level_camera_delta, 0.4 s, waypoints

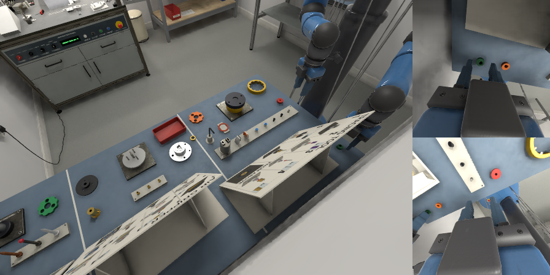R 366 563 622, 0 100 1, -28 -1 96, 40. L 491 634 401, 0 100 1, -59 0 81, 40. Base. Camera 680, -4 82 57, 100 5 0

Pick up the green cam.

R504500497499501500500 L499503497500501500500 B500500500
